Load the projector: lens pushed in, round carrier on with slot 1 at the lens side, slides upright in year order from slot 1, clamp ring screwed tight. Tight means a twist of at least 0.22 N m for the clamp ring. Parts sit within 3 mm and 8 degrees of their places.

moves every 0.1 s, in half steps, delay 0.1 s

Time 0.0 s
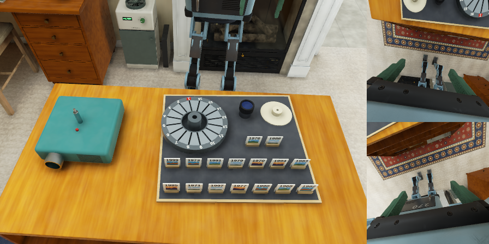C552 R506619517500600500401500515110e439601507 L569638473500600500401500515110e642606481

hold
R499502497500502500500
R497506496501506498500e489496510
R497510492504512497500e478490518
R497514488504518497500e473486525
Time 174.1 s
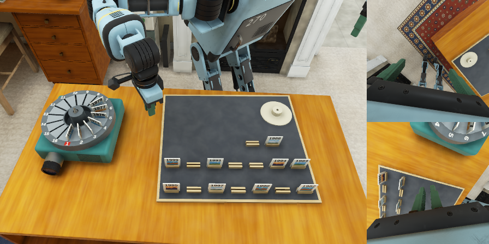C552 R479665385499600501453499588014e442616451 L654638451500600500417500445110e703607506

R588502465500512500500
R592502466498512499500
R591502464498510499500
R589504463500510500500
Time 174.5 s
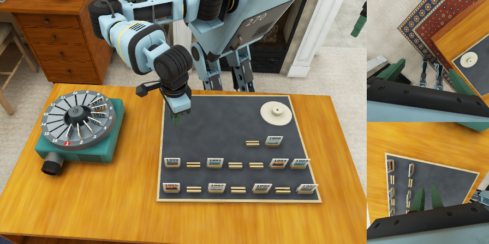C552 R499665377499600501460499592017e448618434 L654638451500600500417500445110e703607506

R590508461500510500500
R590510461500510500500
R591510464498510499500
R589510467498510499500e562512435
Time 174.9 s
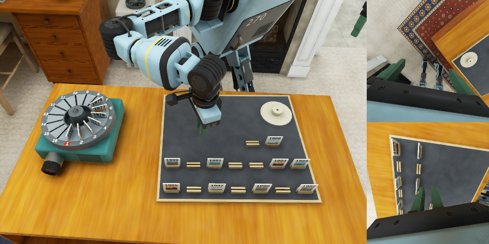C552 R518667369499600501468499595017e459622416 L654638451500600500417500445110e703607506

R587510466500512500500
R589506463498512499500
R588510465500510500500
R586508464500510500500
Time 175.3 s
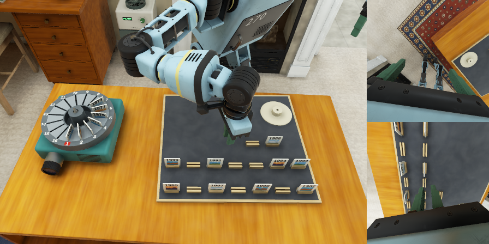C552 R537669361499600501476499597017e474625402 L654638451500600500417500445110e703606506

R585510461498510499500
R583512460498510499500e578504462
R581516461498510499500
R581516461498510499500
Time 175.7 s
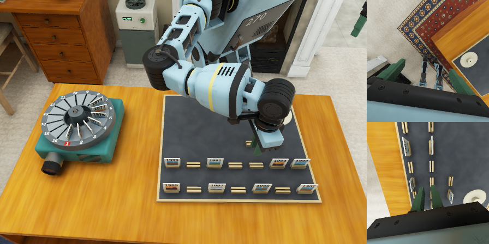C552 R556671353499600501483499599017e491627393 L654638451500600500417500445110e703607506

R583514462498510499500
R584514463500510500500
R589512463500512500500
R589512463498512499500
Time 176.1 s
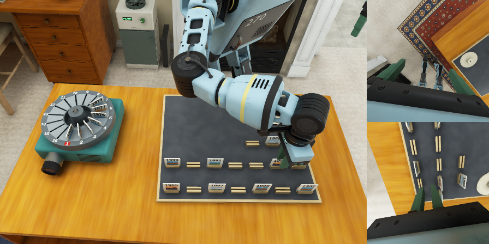C552 R574674345500600501491499600017e511629387 L654638451500600500417500445110e703607506

R581522466498508499500
R568534473498506499500
R547542480498506499500
R527546486
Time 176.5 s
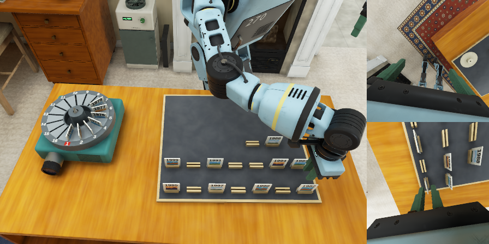C552 R592679338500600501498499600017e533629387 L654638451500600500417500445110e703607506

R510540494
R503528499
R498514499
hold
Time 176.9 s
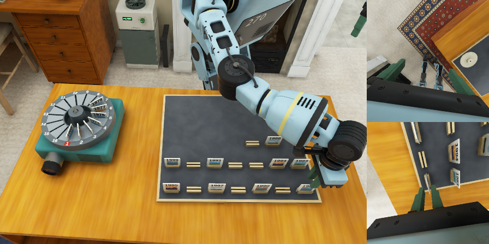C552 R595687337500600501500499600017e538632388 L654638451500600500417500445110e703607506

hold
hold
R501510503500502500503
R503518504499502502496
R502524501
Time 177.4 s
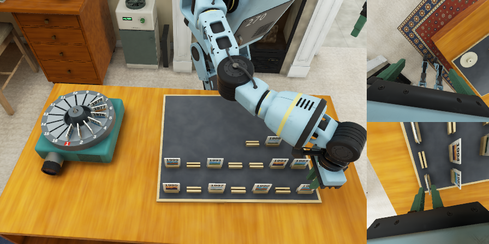C552 R595688337500600500500500600020e538633388 L654638451500600500417500445110e703607506

R500522500
R500520500
R500514500
R500508500
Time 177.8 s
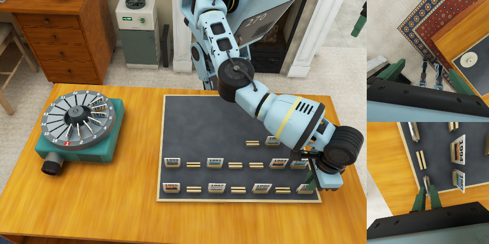C552 R595693337499600500501500600013e538635389 L654638451500600500417500445110e703607506

R500504500500500500503
R500500500500500500503
R500500500500500500487
hold
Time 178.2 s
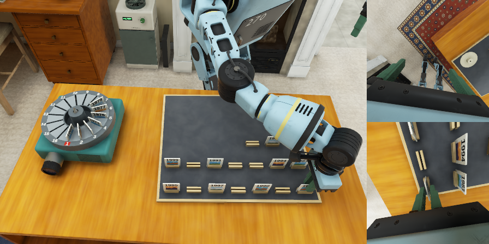C552 R595694337499600500501500600013e539636389 L654638451500600500417500445110e703607506

hold
hold
hold
hold
R499490502
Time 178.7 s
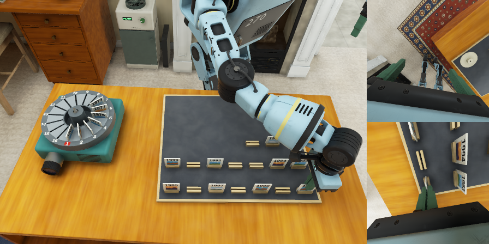C552 R595694337499600500501500600002e538636389 L654638451500600500417500445110e703607506

R499478502
R501456503
R500436504
R498420504501502498500
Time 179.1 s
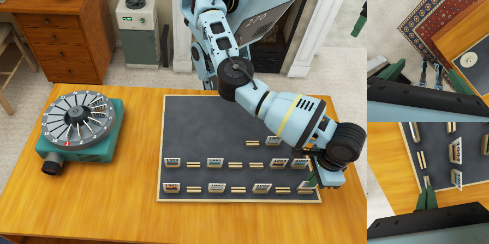C552 R595687337499600500500500600002e538634388 L654638451500600500417500445110e703607506

R491418505500504500500
R477430511500508500500
R460448519502514501500
R434470526502522501500
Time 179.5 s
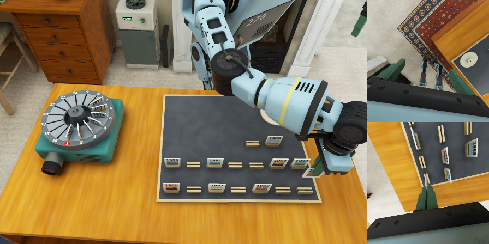C552 R592672339500600500505500600002e533626387 L654638451500600500417500445110e703607506

R416482531500526500500
R410490535501528498500
R413492534503530499500
R416496537502530501500
